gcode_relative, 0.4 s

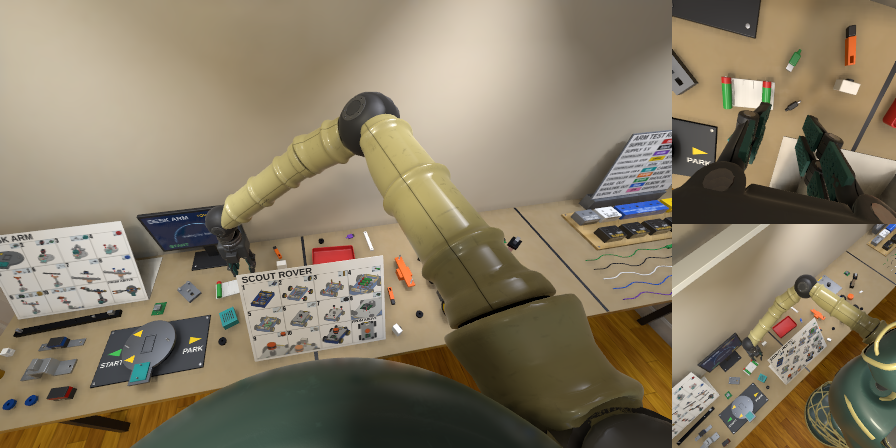R 682 205 903, 0 -1 -100, -6 -100 1, 44. Base. Camera 129 -14 1674, 66 -12 -74, -18 -98 0

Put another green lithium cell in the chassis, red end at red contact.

G91 G1 X0.3 Y95.9 Z-29.5 A0.2 B0.0 C8.5 S44.2
